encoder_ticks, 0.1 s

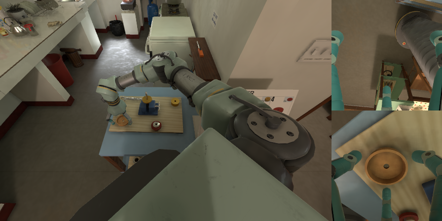R joints 78 22 -106 74 -118 80 -46, 559 -137 37, 0 -1 -100, -20 -98 1, 91, tips 0 -54 147, 46 27 147, -46 27 147. L joints 126 47 -101 109 -102 120 -68, 421 232 428, 0 0 -100, 0 -100 0, 142, tips 0 82 147, 71 -41 147, -71 -41 147. Torso joints 498. Base. Head -41 53. Camera 83 -48 665, 45 -40 -80, -66 -75 0
2940,2298,841,2887,701,2959,1519,91,0,-54,147,46,27,147,-46,27,147,3483,2578,903,3294,884,3408,1272,142,0,82,147,71,-41,147,-71,-41,147,498,0,0,2048,1579,2647

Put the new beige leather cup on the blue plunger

2930,2295,841,2880,698,2949,1521,92,0,-54,147,47,27,147,-47,27,146,3483,2578,903,3294,884,3408,1273,142,0,82,147,71,-41,147,-71,-41,147,498,0,0,2048,1579,2647
